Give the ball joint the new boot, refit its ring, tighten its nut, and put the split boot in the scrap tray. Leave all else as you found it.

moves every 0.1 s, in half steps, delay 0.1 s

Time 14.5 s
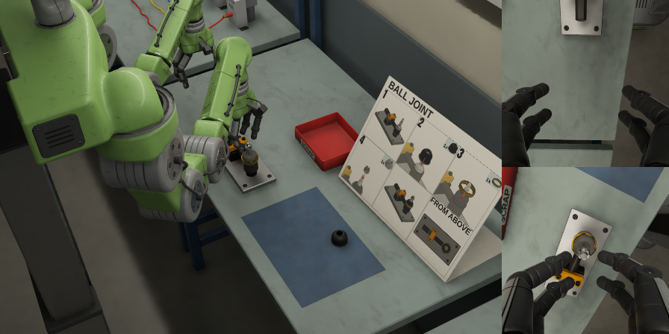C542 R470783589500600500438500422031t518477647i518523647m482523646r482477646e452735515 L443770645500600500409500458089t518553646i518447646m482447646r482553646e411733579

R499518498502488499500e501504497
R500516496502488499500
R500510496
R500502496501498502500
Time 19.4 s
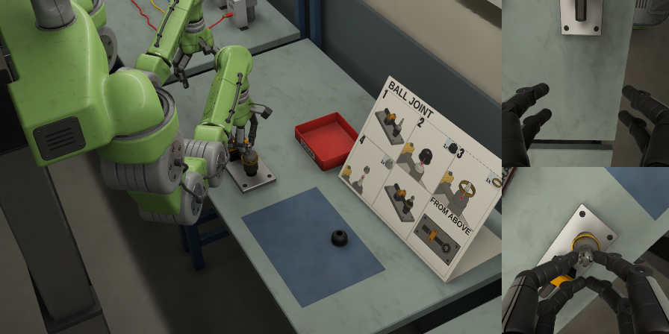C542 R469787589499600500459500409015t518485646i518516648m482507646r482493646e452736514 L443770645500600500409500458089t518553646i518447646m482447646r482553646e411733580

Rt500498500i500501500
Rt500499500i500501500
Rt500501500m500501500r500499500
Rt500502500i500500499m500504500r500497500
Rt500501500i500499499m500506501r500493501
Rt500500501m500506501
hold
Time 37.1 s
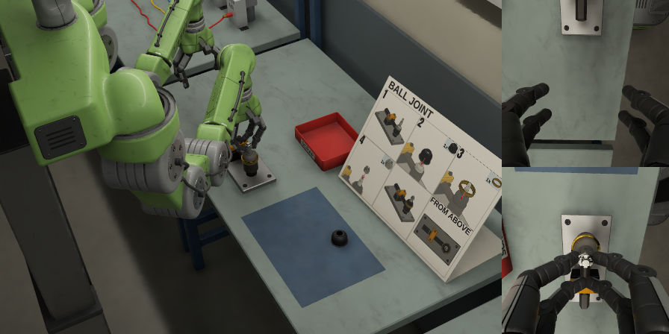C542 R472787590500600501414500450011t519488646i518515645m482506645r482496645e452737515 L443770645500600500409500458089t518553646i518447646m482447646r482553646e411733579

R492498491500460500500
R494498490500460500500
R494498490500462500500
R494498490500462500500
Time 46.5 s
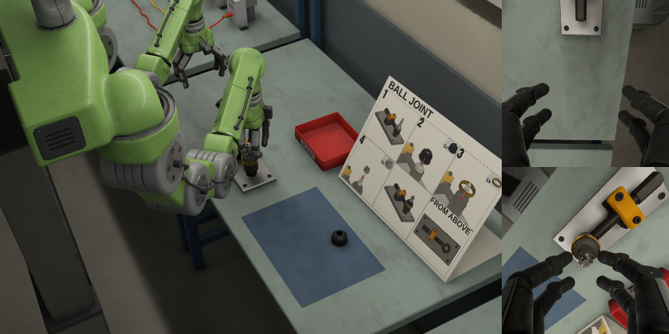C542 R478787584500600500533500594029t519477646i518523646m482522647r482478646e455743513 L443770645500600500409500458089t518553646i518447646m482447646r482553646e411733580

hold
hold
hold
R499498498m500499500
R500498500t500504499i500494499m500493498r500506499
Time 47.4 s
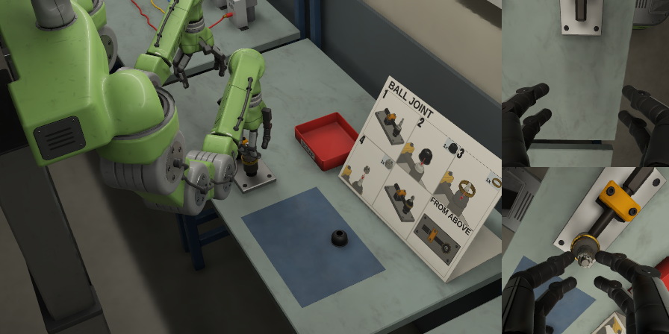C542 R478787584500600500544500590023t519480646i518520646m482519646r482480646e455743513 L443770645500600500409500458089t518553646i518447646m482447646r482553646e411733580

Rt500504500i500496500m500495500r500504500
Rt500505500i500495500m500495500r500505500
Rt500505500i500495500m500495500r500505500
Rt500499500i500501500m500495500r500505500
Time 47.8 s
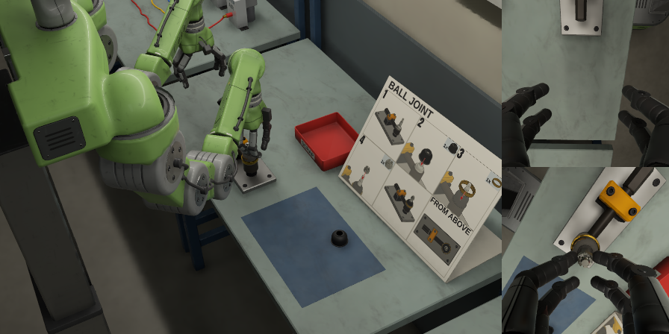C542 R478787584500600500544500590015t519485647i518516647m482513647r482485647e455743513 L443770645500600500409500458089t518553646i518447646m482447646r482553646e411733580

Ri500501500m500495500r500505500
Rm500495500r500505500
Rm500495500r500505500
Rt500501499i500498499m500498499
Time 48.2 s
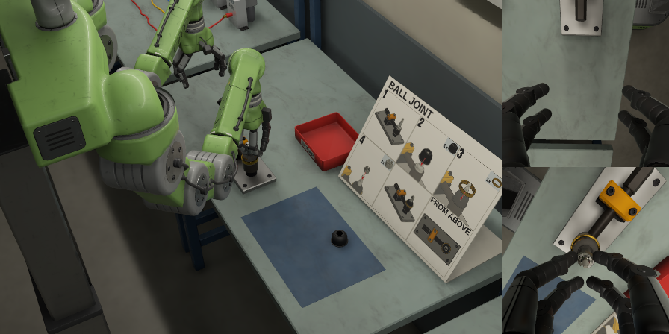C542 R478787584500600500544500590017t519484647i518517647m482507647r482491647e455743513 L443770645500600500409500458089t518553646i518447646m482447646r482553646e411733580

Rt500508497i500488495m500490495r500510495
Rt500514494i500479491m500482490r500518490
Rt500518492i500475488m500477486r500523486
R498496497t500516493m500477487
hold
Rm500478488
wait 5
R498494497
hold
hold
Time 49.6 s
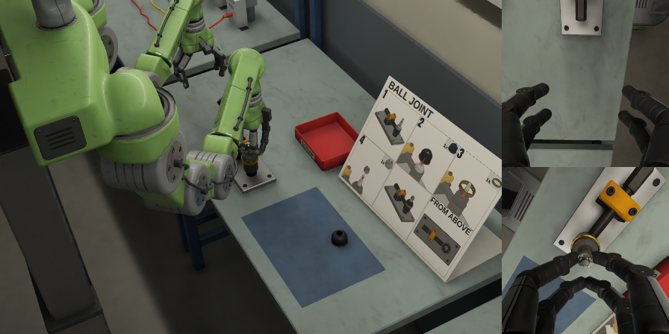C542 R478787584500600500544500590011t519487646i518514646m482505645r482495645e455744513 L443770645500600500409500458089t518553646i518447646m482447646r482553646e411733580

R500494500500484500500
R501494502500468500500
R499494503500460500500
R499496503501460502500
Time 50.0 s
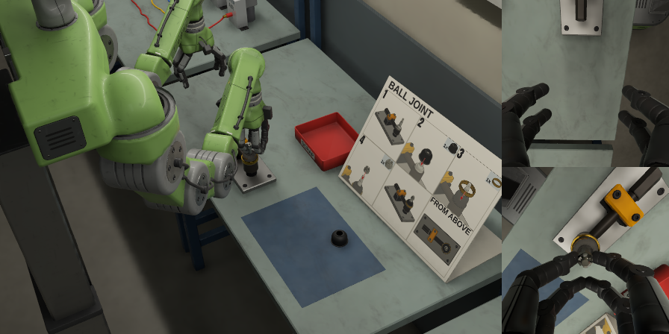C542 R478787585501600499530500595011t519487646i518514646m482505645r482495645e455743513 L443770645500600500409500458089t518553646i518447646m482447646r482553646e411733580

R499494503501460502500
R499494503500460500500
R499494503500460500500
R498494501503460501500
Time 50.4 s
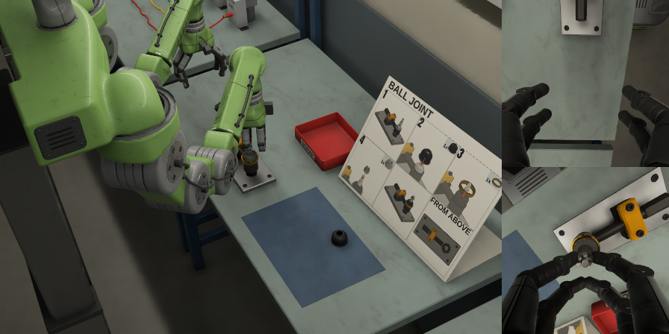C542 R479787586501600499501501600011t519487646i518514646m482505645r482495645e455742514 L443770645500600500409500458089t518553646i518447646m482447646r482553646e411733580

R498494501503462501500
R497494502500462500500
R497494502500460500500
R497494502500460500500
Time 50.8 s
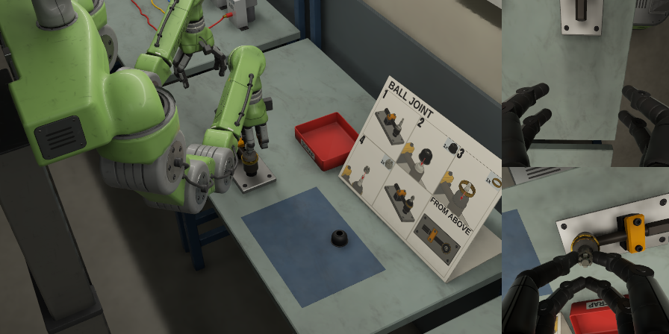C542 R478787587501600500473500596011t519487646i518514646m482505645r482495645e455741515 L443770645500600500409500458089t518553646i518447646m482447646r482553646e411733579

R495494503500460500500
R495494503500460500500
R494494502501460502500
R494494502501460502500
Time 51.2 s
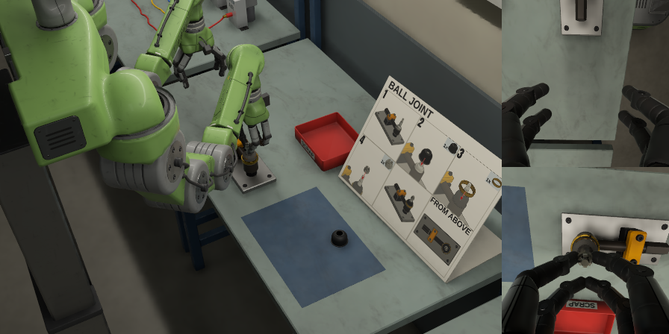C542 R478787589501600500446500584011t519486646i518514646m482505645r482495645e455740516 L443770645500600500409500458089t518553646i518447646m482447646r482553646e411733579

R496494500500462500500
R496494500500462500500
R494494502500460500500
R493494500500460500500
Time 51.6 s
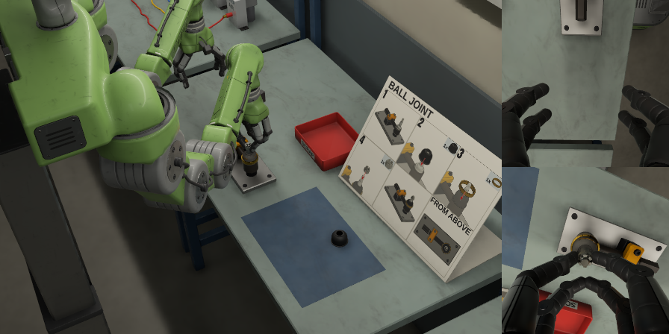C542 R477787590500600500425500566011t519486646i518514646m482505645r482495645e455739516 L443770645500600500409500458089t518553646i518447646m482447646r482553646e411733579

R493494500500460500500
R493494500500460500500
R493494500498462501500
R493494500498462501500
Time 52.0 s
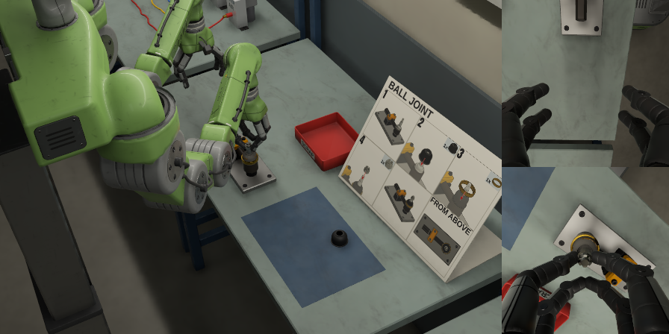C542 R476787591500600500407500538011t519486646i518514646m482505645r482495645e454738517 L443770645500600500409500458089t518553646i518447646m482447646r482553646e411733579

R493494500500460500500
R492494498500460500500
R492496498500460500500
R493496497500460500500
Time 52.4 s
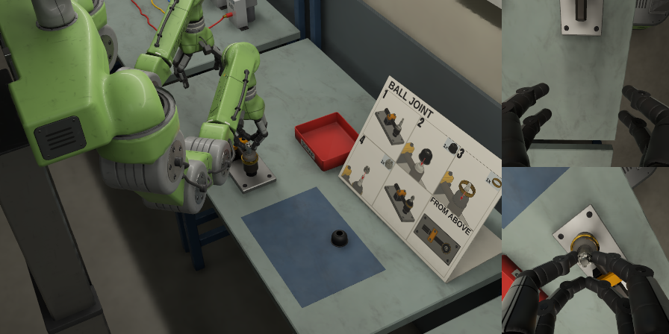C542 R474787591500600500401500513011t519486646i518513646m482505645r482495645e454737517 L443770645500600500409500458089t518553646i518447646m482447646r482553646e411733580

R492494495500462500500
R492494495500462500500
R492494495500460500500t500517492i500477490
R492494495500460500500
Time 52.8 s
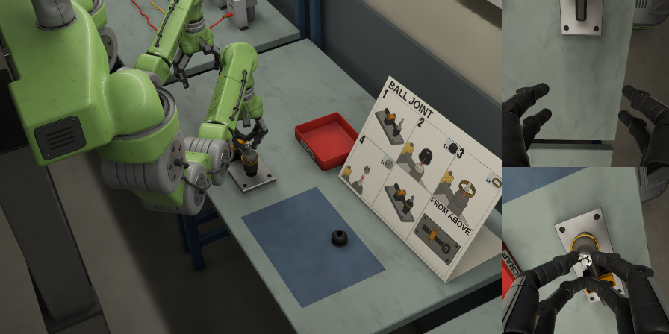C542 R473787591500600500401500484011t519486646i518514646m482505645r482495645e453737517 L443770645500600500409500458089t518553646i518447646m482447646r482553646e411733580

R492494495500462500500
R491496494500462500500
R493496493500460500500
R493496493500460500500
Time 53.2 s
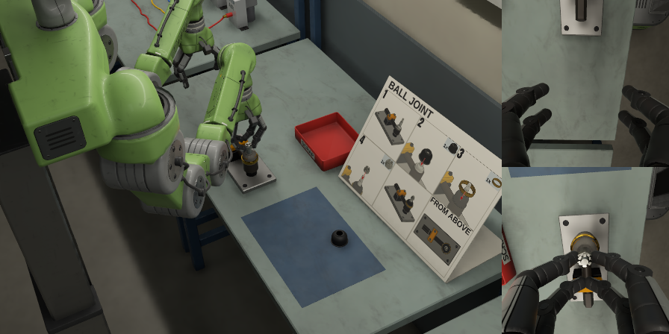C542 R472787591500600501412500453011t519486646i518513647m482505645r482495645e453737516 L443770645500600500409500458089t518553646i518447646m482447646r482553646e411733580

R493496493499460498500
R493496493499462498500
R493496493500462500500
R493496493500460500500
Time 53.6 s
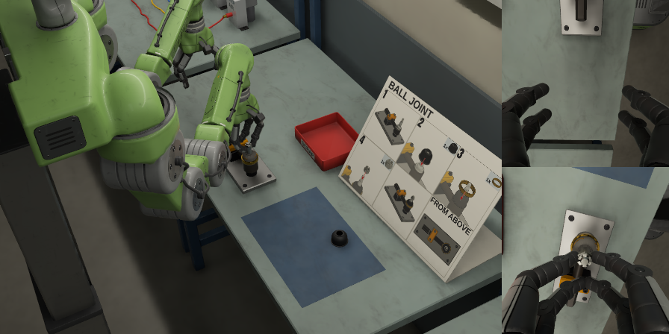C542 R470787590500600500428500430011t519486646i518513647m482505645r482495645e452737515 L443770645500600500409500458089t518553646i518447646m482447646r482553646e411733580

R495496492500460500500
R495496492500460500500
R495496492500460500500
R496494491500462500500
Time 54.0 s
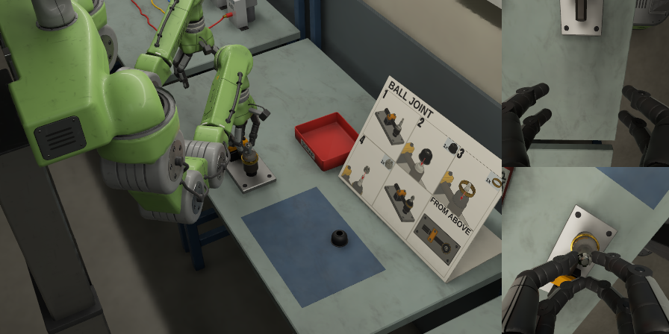C542 R470787589499600500452500412011t519486646i518514647m482505645r482495645e452737514 L443770645500600500409500458089t518553646i518447646m482447646r482553646e411733580

R496496491500462500500
R496496491499460498500
R496496491499460498500t499517492i501477488
R498494489500462500500
